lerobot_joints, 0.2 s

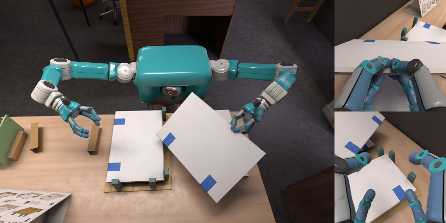R joints 65 102 -33 96 -31 60 -86, 476 -354 321, 50 77 -41, 43 -63 -65, 73, tips 0 -43 123, 43 0 123, 0 43 123, -44 0 123. L joints 88 89 -53 111 -55 41 -57, 501 204 304, 51 -76 -40, -43 -63 65, 13, tips 0 6 122, 6 0 123, 0 -20 120, -22 0 121. Torso joints 330. Base. Camera 854 -97 955, -57 5 -82, 6 100 2
{"right_j1.pos": 64.5, "right_j2.pos": 102.3, "right_j3.pos": -33.1, "right_j4.pos": 95.7, "right_j5.pos": -30.5, "right_j6.pos": 59.9, "right_j7.pos": -85.7, "right_grip.pos": 58, "right_thumb_x.pos": 0.0, "right_thumb_y.pos": -43.1, "right_thumb_z.pos": 122.9, "right_index_x.pos": 42.7, "right_index_y.pos": 0.0, "right_index_z.pos": 123.3, "right_middle_x.pos": 0.0, "right_middle_y.pos": 43.4, "right_middle_z.pos": 123.2, "right_ring_x.pos": -43.6, "right_ring_y.pos": 0.0, "right_ring_z.pos": 123.3, "left_j1.pos": 88.2, "left_j2.pos": 88.7, "left_j3.pos": -53.3, "left_j4.pos": 110.5, "left_j5.pos": -55.3, "left_j6.pos": 41.4, "left_j7.pos": -56.9, "left_grip.pos": 11, "left_thumb_x.pos": 0.0, "left_thumb_y.pos": 6.3, "left_thumb_z.pos": 122.4, "left_index_x.pos": 6.5, "left_index_y.pos": 0.0, "left_index_z.pos": 123.2, "left_middle_x.pos": 0.0, "left_middle_y.pos": -20.3, "left_middle_z.pos": 119.8, "left_ring_x.pos": -21.9, "left_ring_y.pos": 0.0, "left_ring_z.pos": 120.9, "t1.pos": 330.2, "forward.pos": 0.0, "left.pos": 0.0, "turn_left.pos": 0.0}

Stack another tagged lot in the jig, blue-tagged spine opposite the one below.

{"right_j1.pos": 71.5, "right_j2.pos": 100.9, "right_j3.pos": -34.9, "right_j4.pos": 104.5, "right_j5.pos": -45.6, "right_j6.pos": 52.2, "right_j7.pos": -64.9, "right_grip.pos": 53, "right_thumb_x.pos": 0.0, "right_thumb_y.pos": -41.1, "right_thumb_z.pos": 122.9, "right_index_x.pos": 40.7, "right_index_y.pos": 0.0, "right_index_z.pos": 123.3, "right_middle_x.pos": 0.0, "right_middle_y.pos": 41.3, "right_middle_z.pos": 123.2, "right_ring_x.pos": -40.6, "right_ring_y.pos": 0.0, "right_ring_z.pos": 123.3, "left_j1.pos": 97.9, "left_j2.pos": 85.8, "left_j3.pos": -61.6, "left_j4.pos": 115.0, "left_j5.pos": -77.8, "left_j6.pos": 37.3, "left_j7.pos": -29.4, "left_grip.pos": 0, "left_thumb_x.pos": 1.0, "left_thumb_y.pos": -23.7, "left_thumb_z.pos": 93.4, "left_index_x.pos": -33.5, "left_index_y.pos": 2.0, "left_index_z.pos": 76.2, "left_middle_x.pos": 2.0, "left_middle_y.pos": 10.7, "left_middle_z.pos": 100.8, "left_ring_x.pos": 13.1, "left_ring_y.pos": 4.0, "left_ring_z.pos": 96.8, "t1.pos": 330.3, "forward.pos": 0.0, "left.pos": 0.0, "turn_left.pos": 0.0}
